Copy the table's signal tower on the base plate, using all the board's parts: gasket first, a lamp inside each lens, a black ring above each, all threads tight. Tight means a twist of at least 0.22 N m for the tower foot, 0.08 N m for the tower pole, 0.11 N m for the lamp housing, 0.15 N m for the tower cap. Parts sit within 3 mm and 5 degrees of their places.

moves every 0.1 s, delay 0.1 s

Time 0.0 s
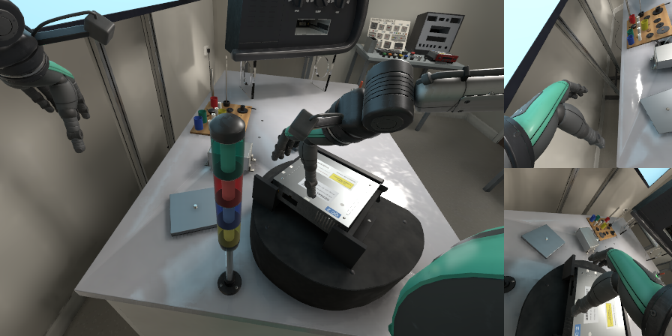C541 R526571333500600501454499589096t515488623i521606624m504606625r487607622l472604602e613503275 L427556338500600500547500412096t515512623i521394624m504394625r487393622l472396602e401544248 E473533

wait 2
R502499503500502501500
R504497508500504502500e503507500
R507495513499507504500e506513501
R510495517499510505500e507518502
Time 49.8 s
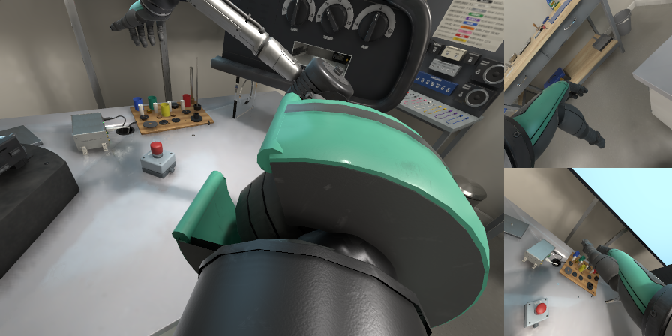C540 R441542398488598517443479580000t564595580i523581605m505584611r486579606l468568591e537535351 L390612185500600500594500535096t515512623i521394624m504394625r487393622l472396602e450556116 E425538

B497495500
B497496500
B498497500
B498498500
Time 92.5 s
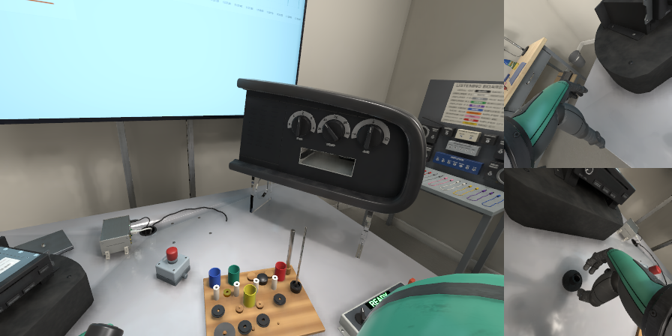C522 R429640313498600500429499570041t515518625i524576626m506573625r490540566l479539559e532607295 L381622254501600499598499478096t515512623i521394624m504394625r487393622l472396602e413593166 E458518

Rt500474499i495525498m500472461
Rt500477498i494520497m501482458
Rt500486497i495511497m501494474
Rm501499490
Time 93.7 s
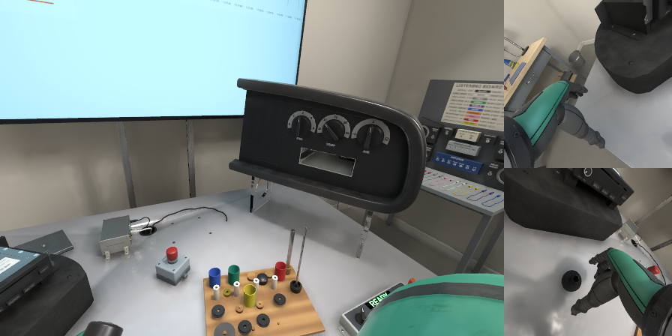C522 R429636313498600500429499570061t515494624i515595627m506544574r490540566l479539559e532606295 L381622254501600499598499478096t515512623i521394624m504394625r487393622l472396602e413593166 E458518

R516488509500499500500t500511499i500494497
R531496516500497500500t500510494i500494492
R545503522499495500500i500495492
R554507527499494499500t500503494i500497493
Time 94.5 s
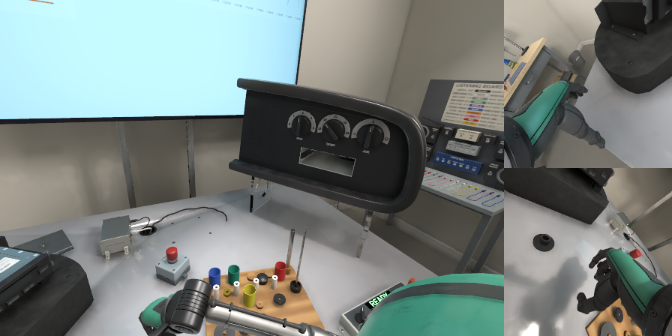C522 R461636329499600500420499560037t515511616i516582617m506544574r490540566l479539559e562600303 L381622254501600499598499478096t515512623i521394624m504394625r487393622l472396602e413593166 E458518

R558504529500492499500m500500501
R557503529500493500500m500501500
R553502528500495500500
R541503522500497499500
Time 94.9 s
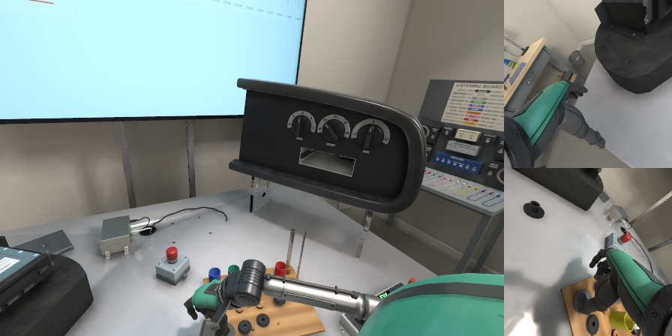C522 R486637343500600501414499551039t515510615i516584616m506544574r490540566l479539559e588578307 L381622254501600499598499478096t515512623i521394624m504394625r487393622l472396602e413593166 E458518

R528505515500498499500
R514504507
R505501503
hold
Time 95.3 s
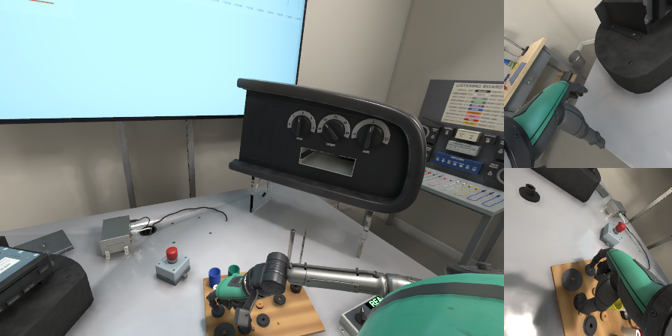C522 R494639347500600501413500549039t515510615i516584616m506544574r490540566l479539559e593570308 L381622254501600499598499478096t515512623i521394624m504394625r487393622l472396602e413593166 E458518

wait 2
R498507494
R496515489
R496521489
R497521493
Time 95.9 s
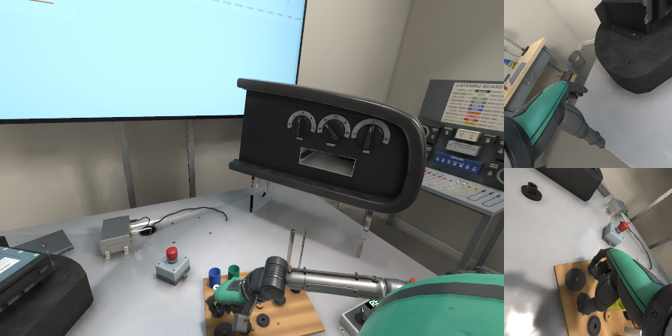C522 R493643344500600501413500549039t515510615i516584616m506544574r490540566l479539559e592575306 L381622254501600499598499478096t515512623i521394624m504394625r487393622l472396602e413593166 E458518

R498518496
R499513498
hold
hold
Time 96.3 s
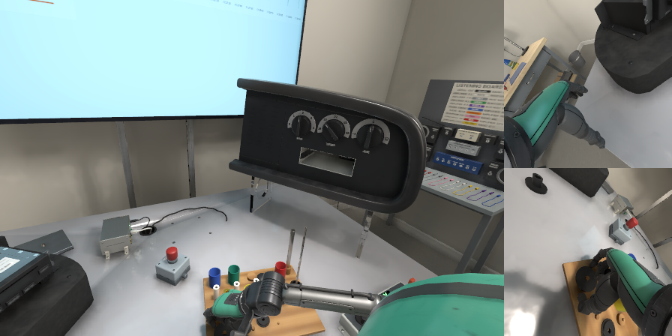C522 R492649343500600501413500549039t514510615i516584616m506544574r490540566l479539559e591579304 L381622254501600499598499478096t515512623i521394624m504394625r487393622l472396602e413593166 E458518

R501501500t501500500
Rt501506492i500494492
Rt502511492i501489492
Rt502511493i502489494
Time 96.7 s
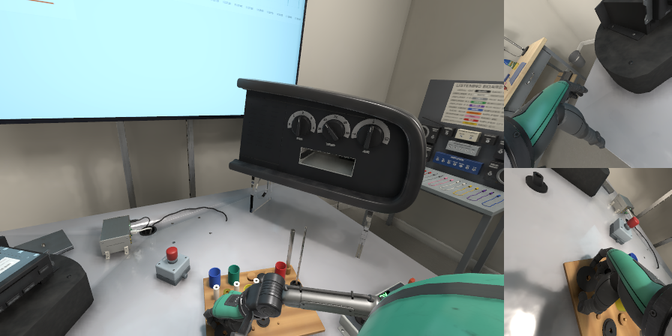C522 R492649343500600501413500549033t515514610i516580611m506544574r490540566l479539559e591579304 L381622254501600499598499478096t515512623i521394624m504394625r487393622l472396602e413593166 E458518

Rt500500502i500500501
Rt499500503i500498501m500500498r500500499l500500499
Rt499501502m500500497r500500497l501500497
Rt499502500i500496499m500500497
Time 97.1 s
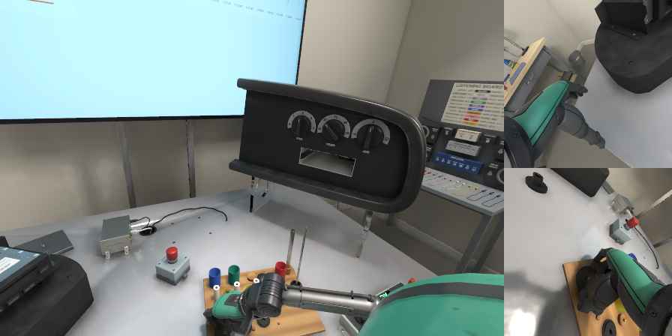C522 R492649343500600501413500549030t515516610i516578610m506544572r490540564l479539558e591579304 L381622254501600499598499478096t515512623i521394624m504394625r487393622l472396602e413593166 E458518

Rm500500497r500500497l501501497
Rm500500497r500500497
Rm500500497l500500498
Rm500500497r500500497l500500498
R500496500m500500497r500501498l500501498
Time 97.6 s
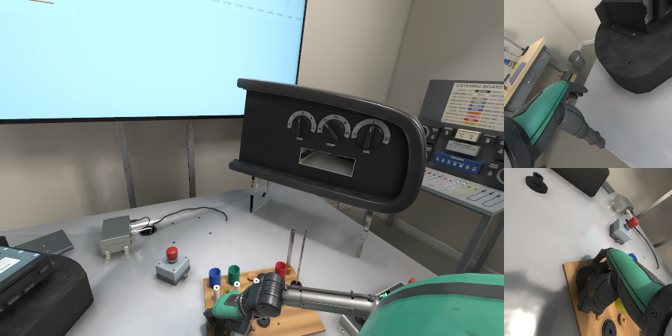C522 R492649343500600501413500549030t515516610i516578610m506544568r490540560l479540555e591579304 L381622254501600499598499478096t515512623i521394624m504394625r487393622l472396602e413593166 E458518

R500488500
R501476502500502500500t500502499m500500498r500501499l500501499
R501464504499504500500r500501499
R501454509500506500500
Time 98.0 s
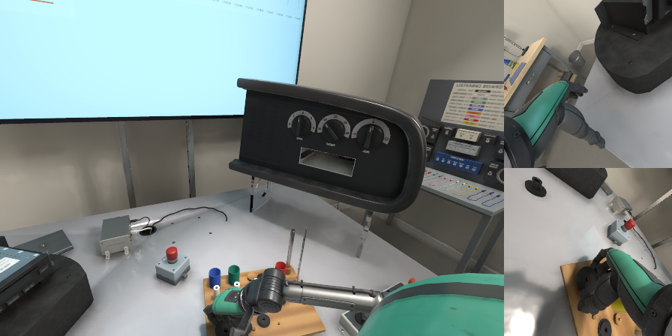C522 R492643343501600501414500551030t515515610i516577609m506544565r490541558l478541553e592574306 L381622254501600499598499478096t515512623i521394624m504394625r487393622l472396602e413593166 E458518

R502446516500508500500i500498500
R504443522500509500500
R505443527499508500500
R505446531500507500500
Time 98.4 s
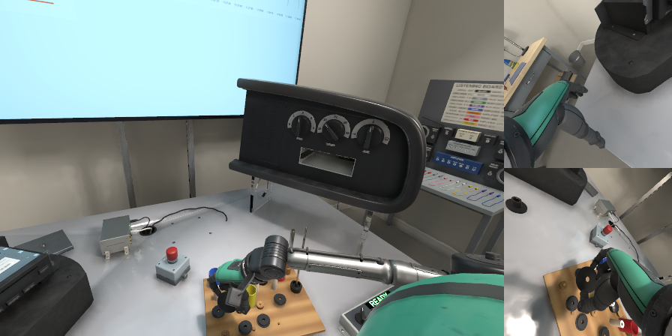C522 R494621350500600501420500560030t515515610i516577610m506544565r490542558l478541553e594562311 L381622254501600499598499478096t515512623i521394624m504394625r487393622l472396602e413593166 E458518

R506447535500507500500
R507449538500507500500e494485510
R507450539500506500500e491494510
R507452539500505500500e485504512
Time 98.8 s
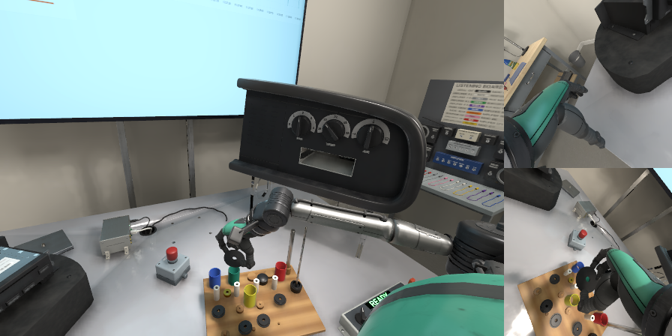C522 R496602362500600500426500567030t515515609i516577610m506544565r490542558l478541553e593555314 L381622254501600499598499478096t515512623i521394624m504394625r487393622l472396602e413593166 E458518

R507455540500505500500
R505462535500504500500
R503471527500503500500t501503500
R502482516
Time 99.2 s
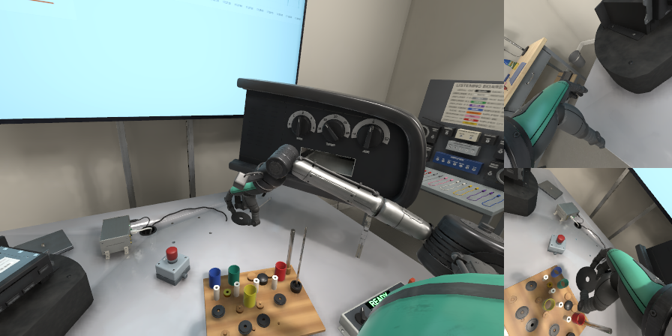C522 R499583379500600499431500572030t515515610i516577610m506544565r490542558l478541553e584559320 L381622254501600499598499478096t515512623i521394624m504394625r487393622l472396602e413593166 E458518

R501492507
hold
hold
hold
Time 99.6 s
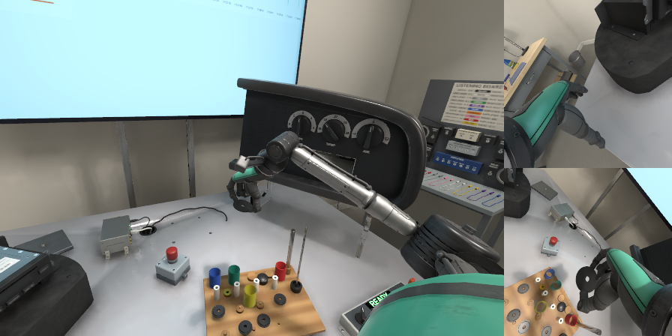C522 R499580382500600500431500573030t516516610i516578610m506544565r490542558l478541553e583560321 L381622254501600499598499478096t515512623i521394624m504394625r487393622l472396602e413593166 E458518

B500501499
B500505498
B500510497
B501516496
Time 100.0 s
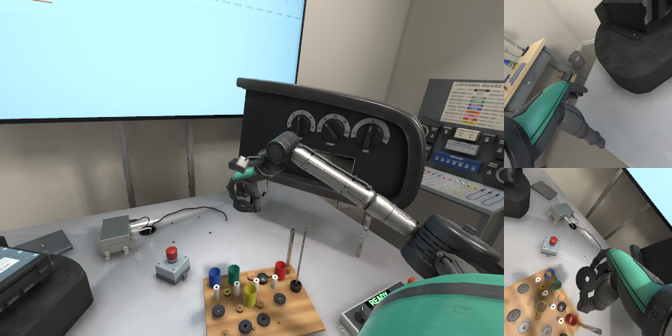C522 R499580382500600500431500573030t516516610i516577610m506544565r490542558l478541553e582560320 L381622254501600499598499478096t515512623i521394624m504394625r487393622l472396602e412593165 E458518

Rt499503499 B501522494
B501528493
B501533492
B501538491
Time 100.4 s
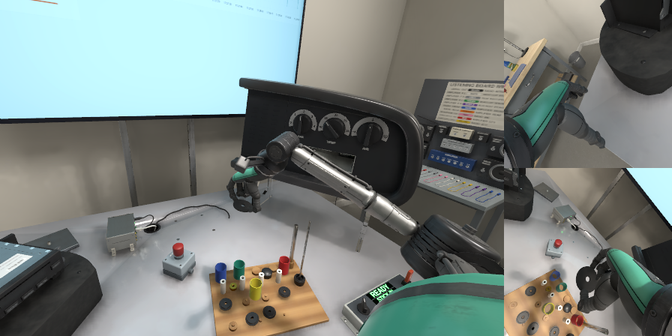C522 R499580382500600500431500573030t515516610i516578610m506544565r490542558l478541553e582560321 L381622254501600499598499478096t515512623i521394624m504394625r487393622l472396602e413593166 E458518

B501543489
B502547488
B502552486
B502556486
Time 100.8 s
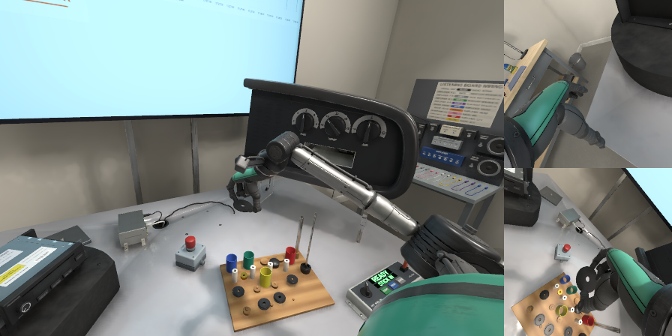C522 R499580382500600500431500573030t515516610i516578610m506544565r490542558l478541553e582560321 L381622254501600499598499478096t515512623i521394624m504394625r487393622l472396602e413593166 E458518

B502559485
B503562484
B503565483
B503567483
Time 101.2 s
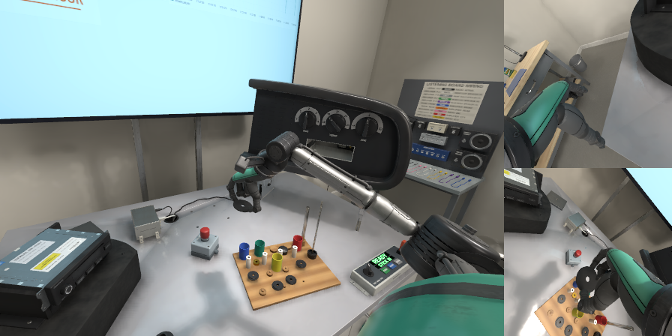C522 R499580382500600500431500573030t515516610i516578610m506544565r490542558l478541553e582560321 L381622254501600499598499478096t515512623i521394624m504394625r487393622l472396602e413593166 E458518

B502568483
B503569482
B503570482
B503571482
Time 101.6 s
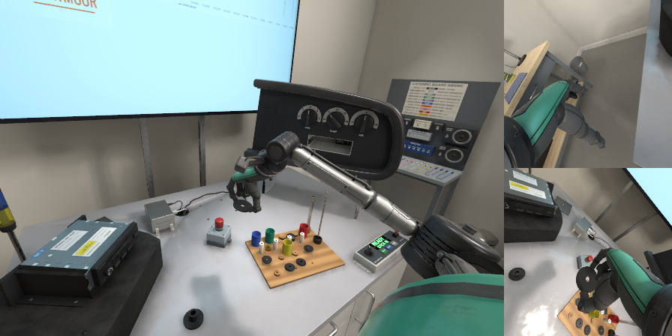C522 R499580382500600500431500573030t515516610i516578610m506544565r490542558l478541553e582560321 L381622254501600499598499478096t515512623i521394624m504394625r487393622l472396602e413593166 E458518

B502571482
B503570482
B503568483
B503567483
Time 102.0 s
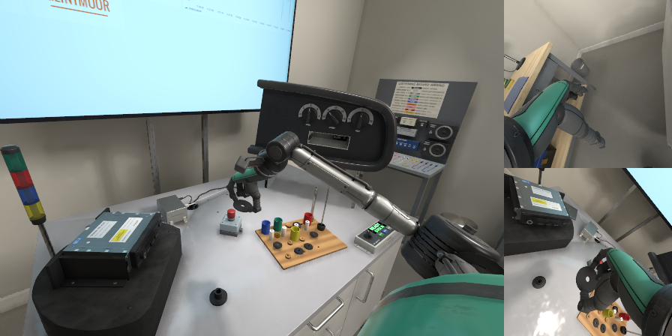C522 R499580382500600500431500573030t515516610i516578610m506544565r490542558l478541553e585560324 L381622254501600499598499478096t515512623i521394624m504394625r487393622l472396602e416593168 E458518

B503564483
B503562484
B502559485
B502556486
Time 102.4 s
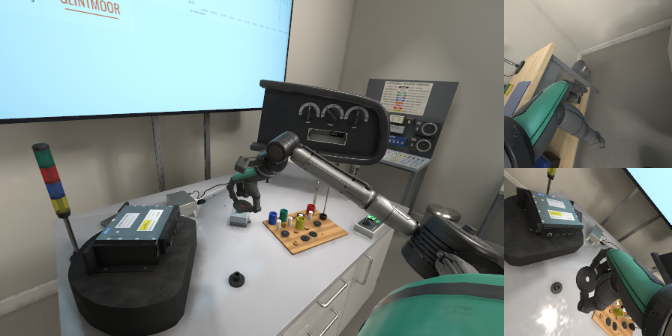C522 R499580382500600500431500573030t515516610i516578610m506544565r490542558l478541553e583560321 L381622254501600499598499478096t515512623i521394624m504394625r487393622l472396602e413593166 E458518

B502551487
B502547488
B501543489
B501538490
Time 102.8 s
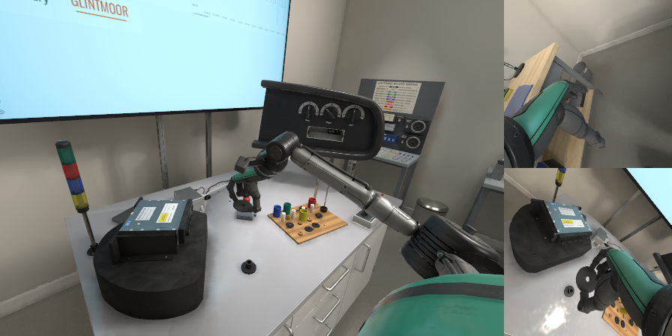C522 R499580382500600500431500573030t515516610i516578610m506544565r490542558l478541553e584560323 L381622254501600499598499478096t515512623i521394624m504394625r487393622l472396602e415593167 E458518

B501533492
B501528493
B501522494
B500516496
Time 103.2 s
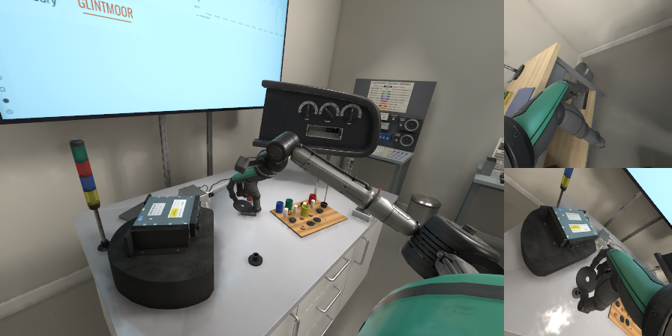C522 R499580382500600500431500573030t515516610i516578610m506544565r490542558l478541553e583560321 L381622254501600499598499478096t515512623i521394624m504394625r487393622l472396602e414593166 E458518

Rt501503499 B500510498
R502500501 B500506499
B503506496
B508512489
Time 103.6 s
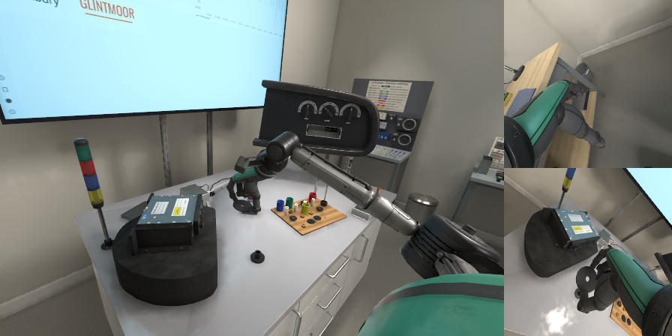C522 R499580382500600500431500573030t516516609i516578610m506544565r490542558l478541553e582560321 L381622254501600499598499478096t515512623i521394624m504394625r487393622l472396602e413593166 E458518

B514522480
B520532472
B526541465
B532547459
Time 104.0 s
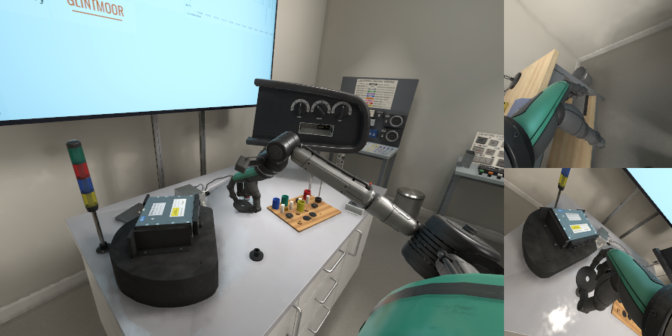C522 R499580382500600500431500573030t516516609i516578610m506544565r490542558l478541553e583560322 L381622254500600499598499478096t515512623i521394624m504394625r487393622l472396602e415593165 E458518

B535553454
B538556450
B539558448
B540558448
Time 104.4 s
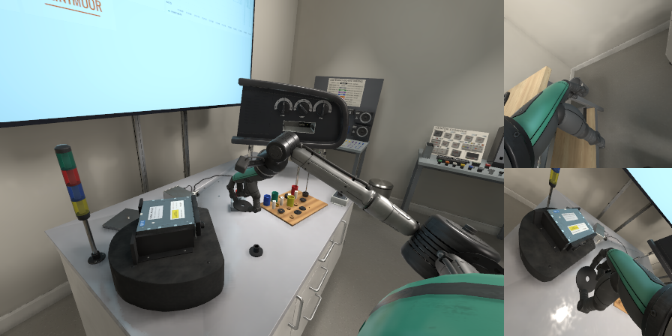C522 R499580382500600500431500573030t516516609i516578610m506544565r490542558l478541553e583560321 L381622254501600499598499478096t515512623i521394624m504394625r487393622l472396602e413593166 E458518

B538557450
B536554453
B532549458
B527542464
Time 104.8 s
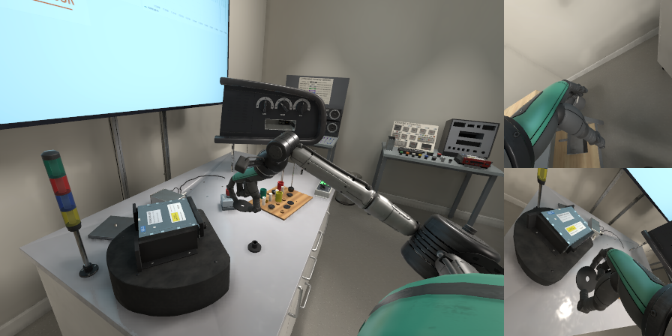C522 R499580382500600500431500573030t516516609i516578610m506544565r490542558l478541553e583560321 L381622254501600499598499478096t515512623i521394624m504394625r487393622l472396602e414593166 E458518

B521533471
R503500500500500500500 B515524479
B509514487
hold
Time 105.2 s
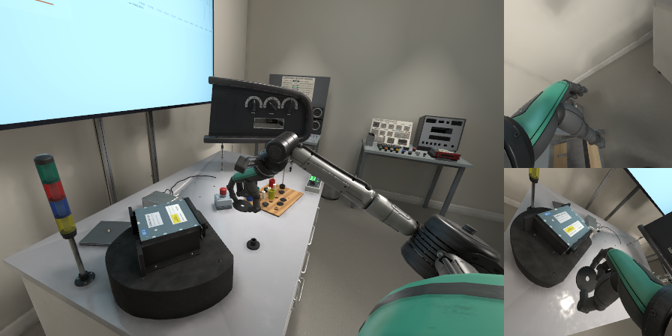C522 R499580382501600500431500573030t516516609i516578610m506544565r490542558l478541553e584560321 L381622254501600499598499478096t515512623i521394624m504394625r487393622l472396602e414593166 E458518

B503502499
B505503500
B509505499
B513506498
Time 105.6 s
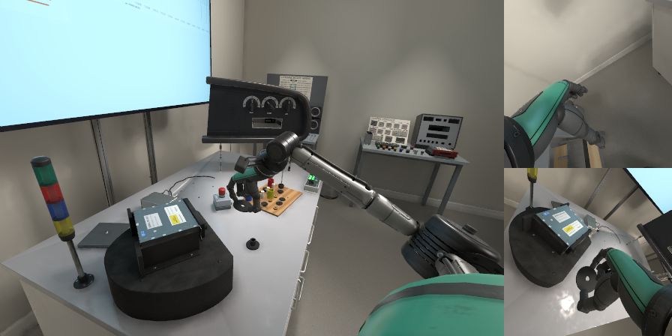C522 R499580382500600500431500573030t516516609i516578610m506544565r490542558l478541553e582560321 L381622254501600499598499478096t515512623i521394624m504394625r487393622l472396602e412593166 E458518

B517508497
B519510497
B522511496
B525513495
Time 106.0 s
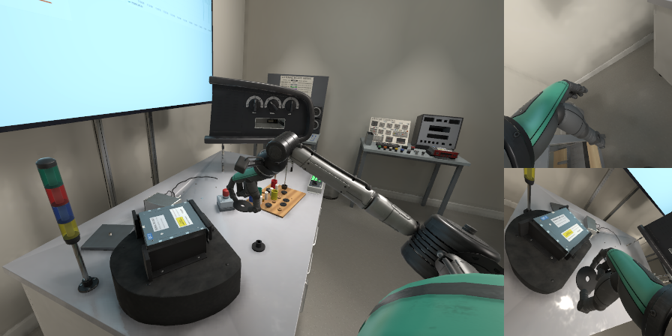C522 R499580382500600500431500573030t516516609i516578610m506544565r490542558l478541553e582560321 L381622254501600499598499478096t515512623i521394624m504394625r487393622l472396602e413593166 E458518

B529514495
B531516495
B534517494
B536519493
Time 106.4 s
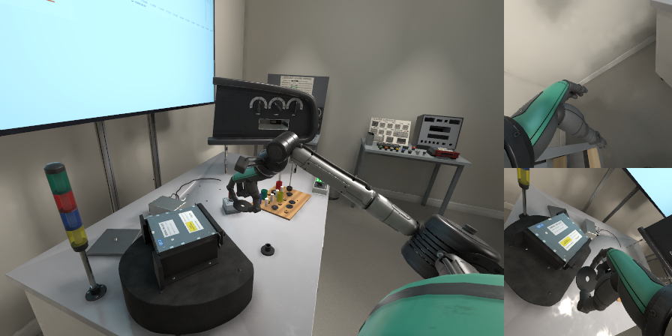C522 R499580382500600500431500573030t516516609i516578610m506544565r490542558l478541553e583560321 L381622254501600499598499478096t515512623i521394624m504394625r487393622l472396602e413593166 E458518

B539520493
B541521493
Rt499503499 B543521492
B544522492
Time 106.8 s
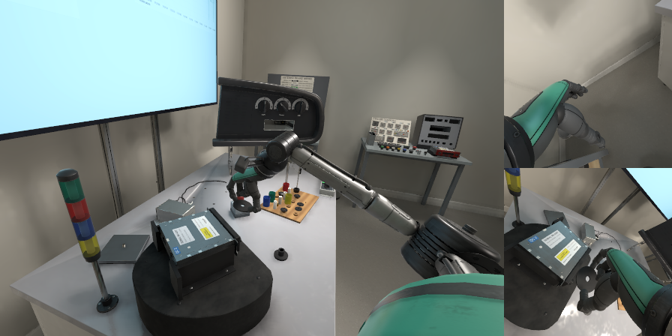C522 R499580382500600500431500573030t516516609i516578610m506544565r490542558l478541553e583560321 L381622254501600499598499478096t515512623i521394624m504394625r487393622l472396602e413593166 E458518

B545523492
B547524491
B548524491
B548525491
